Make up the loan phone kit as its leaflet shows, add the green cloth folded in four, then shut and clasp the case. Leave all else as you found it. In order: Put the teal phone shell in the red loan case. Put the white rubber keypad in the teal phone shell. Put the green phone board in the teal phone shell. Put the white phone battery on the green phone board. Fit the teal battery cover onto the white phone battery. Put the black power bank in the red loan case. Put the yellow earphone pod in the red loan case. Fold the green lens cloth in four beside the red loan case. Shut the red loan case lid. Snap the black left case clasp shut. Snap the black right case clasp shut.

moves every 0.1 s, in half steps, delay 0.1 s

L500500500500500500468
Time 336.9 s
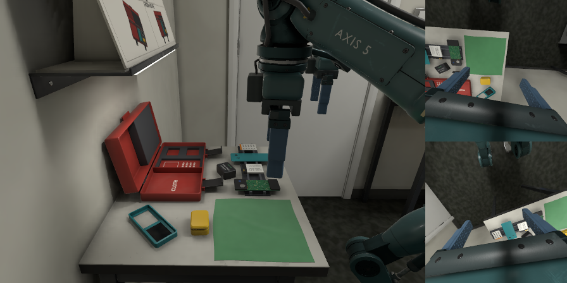C525 R570554421501600499481500402110e605517485 L523549341500600500481500402110e569525290

L496508502500504500500
Re499500498 L491518505500512500500e501492497
L487532509500520500500e503488496
L483540511500528500500e502492499
L481548515500532500500e496500509
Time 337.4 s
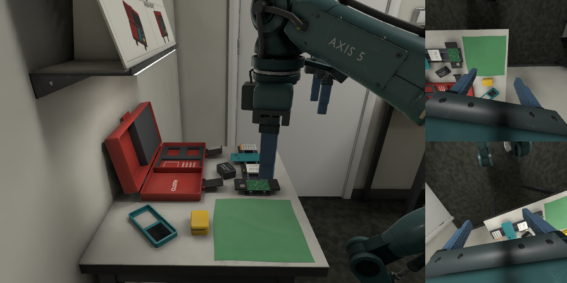C525 R570554421501600499481500402110e605518485 L521553343500600500471500404078e569524290

L479550516500534500500
L479550516500534500500
L479550516500532500500
L479550516501532502500
L479550516501532502500
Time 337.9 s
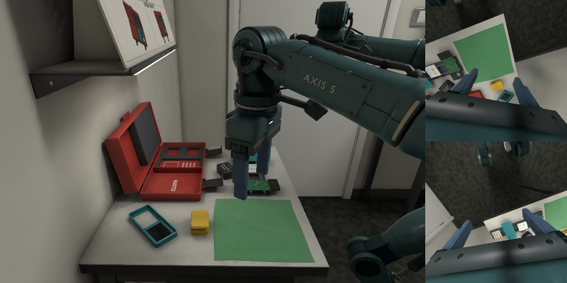C525 R570554421501600499481500402110e605517485 L516566347500600499444500417078e567527294

L478552514500534500500
L480550513500534500500
L482548512500532500500
L483542511501528502500
L486536512501522502500
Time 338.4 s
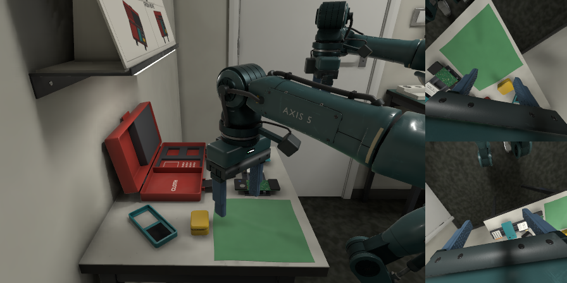C525 R570554421501600499481500402110e605517485 L510580351500600500421500439078e566533300

L489528508500518500500
L492518507500512500500
hold
hold
hold
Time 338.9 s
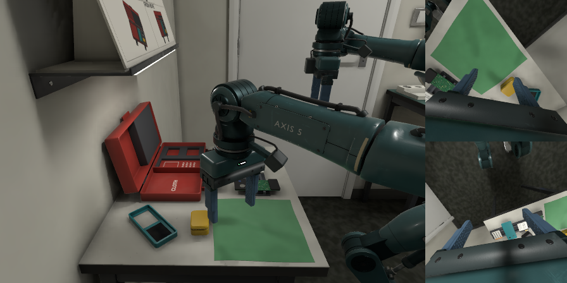C525 R570554421501600499481500402110e605517485 L508584353500600500415500447078e565535302

B501499501
B508496505
B521491512
B535486519
B547481526
B554478530
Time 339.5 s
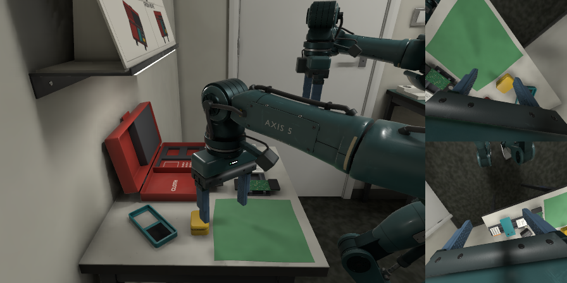C525 R559554423501600500485500401110e588517489 L501584352500600500418500443078e558535305

B557477532
B555478531
B549480528
B539484522
B527489515
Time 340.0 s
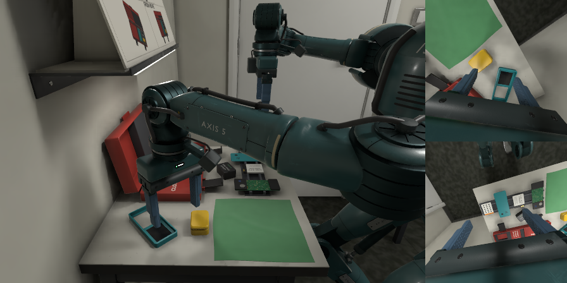C525 R531554427501600500495500400110e557517495 L480584351500600500424500435078e543535309

B513495508
hold
hold
hold
hold
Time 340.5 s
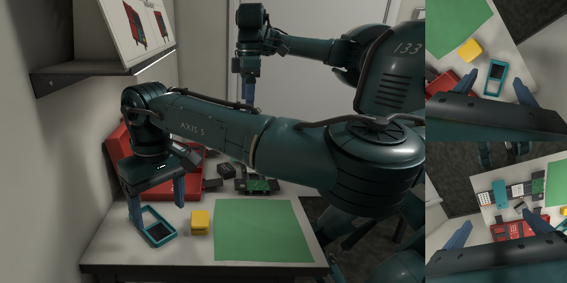C525 R524554427501600500498500400110e547517496 L475584349500600500426500433078e539534310

hold
hold
L492504507500500500482
L485508515
L475510525
L468512529
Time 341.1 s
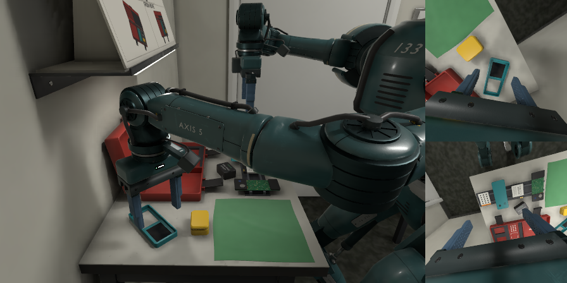C525 R523554427501600500498500400110e547517496 L472585351500600500426500433061e537535314

L464512531
L466514530
L473522526
L479530520
L491528512
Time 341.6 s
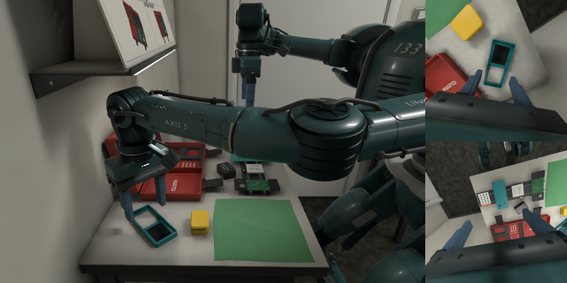C525 R523554427501600500498500400110e547517496 L465589358500600500426500433060e534535327

L497522504
L500512500
hold
hold
hold
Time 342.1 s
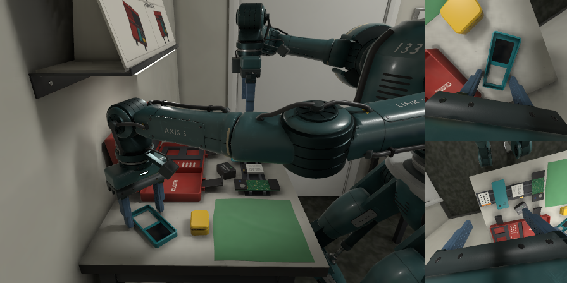C525 R523554427501600500498500400110e547517496 L463594360500600500426500433060e533537330

hold
hold
L500500500500502500495
hold
L500500500500500500495
hold
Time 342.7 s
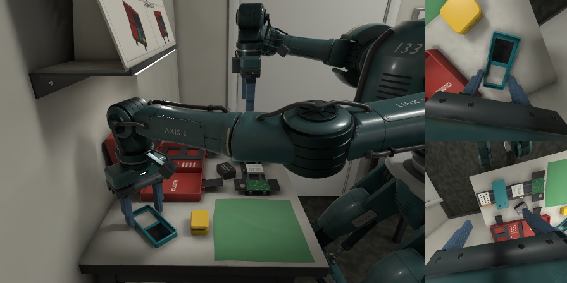C525 R523554427501600500498500400110e547517496 L463593360500600500425500434051e533536330

L500500500500500500495
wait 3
L500500500500500500495
hold
hold
L501484502500502500500
L503470505500508500500
L509462509500516500500
